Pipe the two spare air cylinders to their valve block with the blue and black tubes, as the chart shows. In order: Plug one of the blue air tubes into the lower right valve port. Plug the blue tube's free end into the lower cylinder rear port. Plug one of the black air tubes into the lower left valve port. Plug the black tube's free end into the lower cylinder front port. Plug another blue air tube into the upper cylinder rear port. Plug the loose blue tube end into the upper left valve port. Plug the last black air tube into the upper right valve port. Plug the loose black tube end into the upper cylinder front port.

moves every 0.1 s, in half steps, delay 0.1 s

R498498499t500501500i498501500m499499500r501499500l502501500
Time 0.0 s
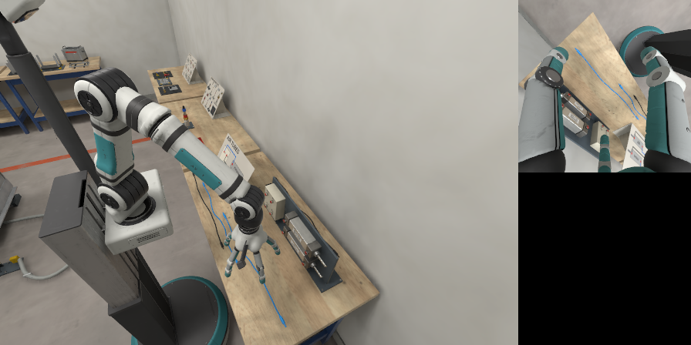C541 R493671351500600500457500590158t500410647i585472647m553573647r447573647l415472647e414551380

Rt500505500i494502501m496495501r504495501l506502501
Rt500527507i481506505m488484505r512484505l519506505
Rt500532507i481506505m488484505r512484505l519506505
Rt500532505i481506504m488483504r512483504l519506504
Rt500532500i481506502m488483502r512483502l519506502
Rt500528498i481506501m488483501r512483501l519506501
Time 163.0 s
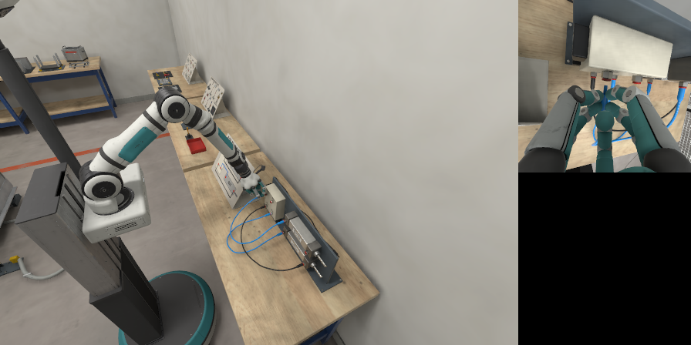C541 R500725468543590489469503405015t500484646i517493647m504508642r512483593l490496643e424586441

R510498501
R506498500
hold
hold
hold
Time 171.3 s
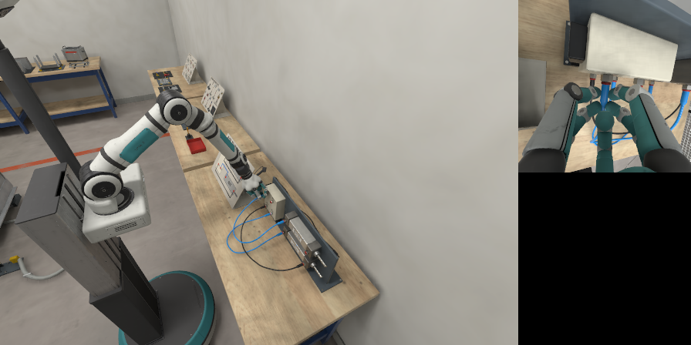C541 R502727467543590489469503405020t500477647i520495646m507507640r512483593l488494641e425588441

Ri504497501m506509503l493498500
Ri503498502m505506503l496498500
Ri500501502m503504503l498499501
Ri498502500
Ri497502499
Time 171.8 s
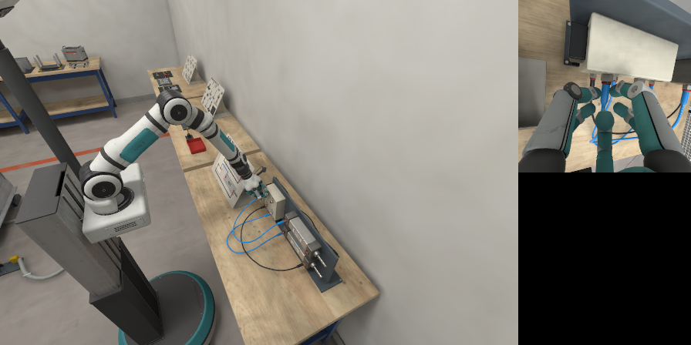C541 R501727467543590489469503405028t500478647i525492647m514517643r512483593l479492641e425588441

hold
hold
R497494497
R491468502
R486440506502498501500
R485428508506488500500i499500500m499500500l501500501
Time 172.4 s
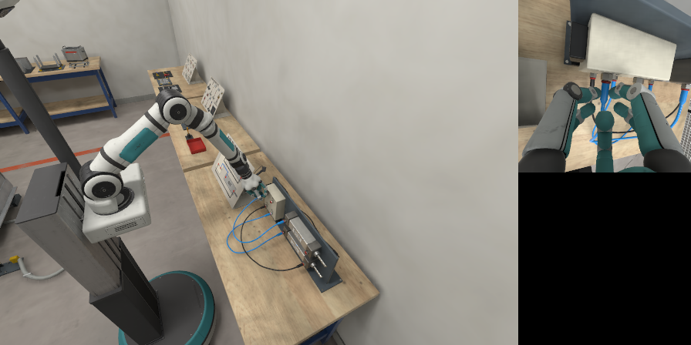C541 R501725467543590489469503405028t500478647i522494646m514518643r512483593l479492642e424586441

R486434504511478499500m498499502l502501502
R494456498513470498500l503502502
R500478494515466498500m498499502l503502502
R500492494518466497500l501501502
R498494493518466495500m499499501l500500502
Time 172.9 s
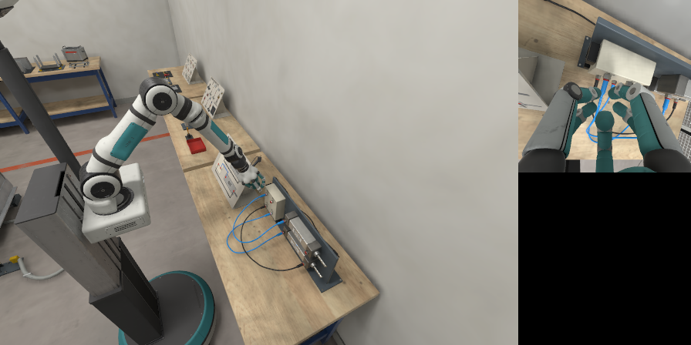C541 R499711469544589507490512401027t500478647i521494646m513517645r512483593l481493644e418574433

R493492494516470496500
R492492493514472494500
R491492495515472492500
R493490496518472489500
R492486493518470489500
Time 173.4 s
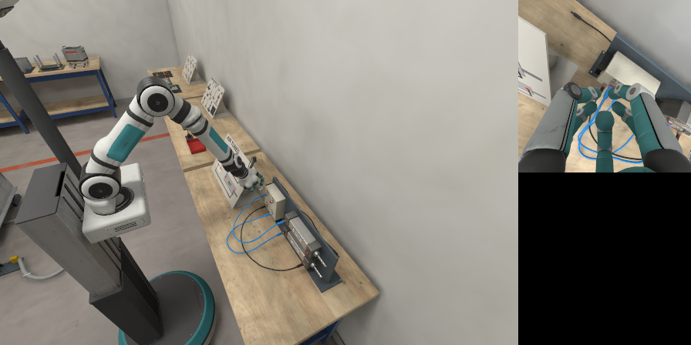C541 R497709469543583534521527406026t500478647i521494646m512516646r512483593l481493646e420571424

R494482492517466491500
R494480492514464494500
R495478494511464497500
R497474497509462498500
R498470501506462500500
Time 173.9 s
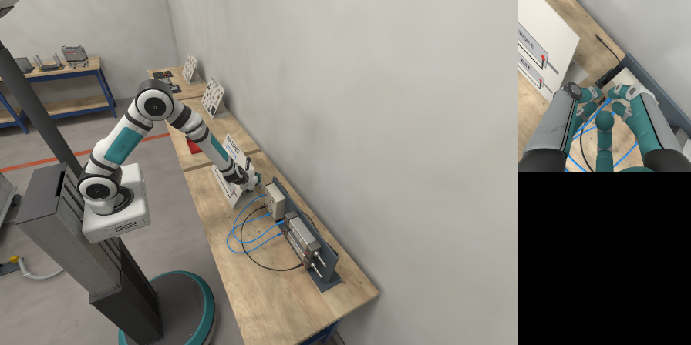C541 R496705469536576555548536420026t500478647i521494646m512516646r512483593l481493646e422571418

R499470502504464501500
R500472500501466502500
R501476498499472504500
R501478496497478503500
R500484494498484501500
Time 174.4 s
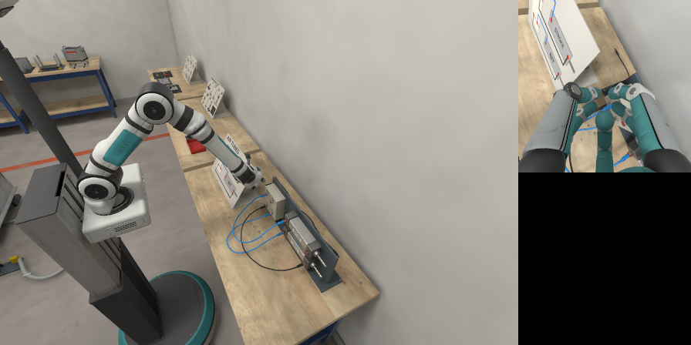C541 R496698470516574565570538439026t500478647i521494646m512516646r512483593l481493646e423572414

hold
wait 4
R498498499
hold
R498498499
hold
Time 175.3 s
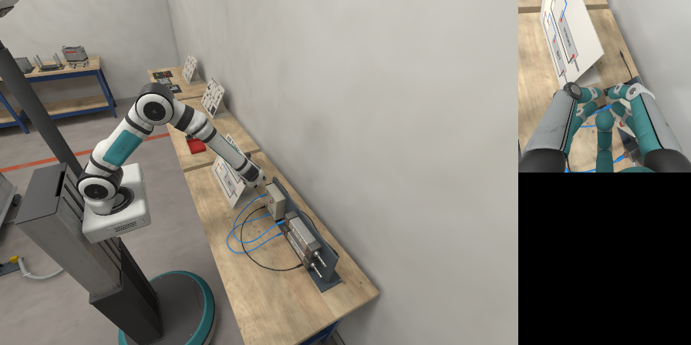C541 R496696469511575565574538444026t500478647i521494646m512516646r512483593l481493646e424572413

hold
Rt500491500i510496500m505507500l492498500
Rt500486500i509497500
Ri510497500
Rt500493500i508497500
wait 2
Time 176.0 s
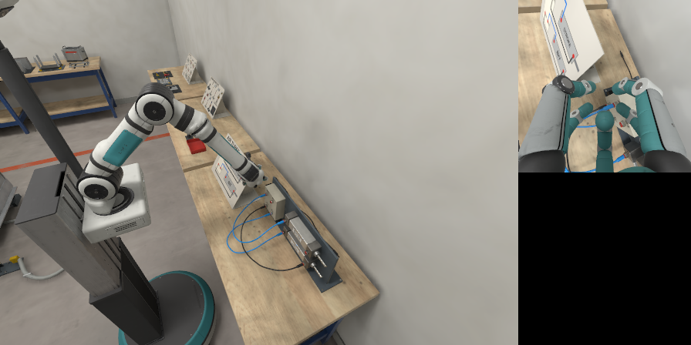C541 R496696469511575565574538444040t500464647i532490646m516523646r512483593l473491646e424572414

hold
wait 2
B503501500
B511505500
B522510500
B532515500
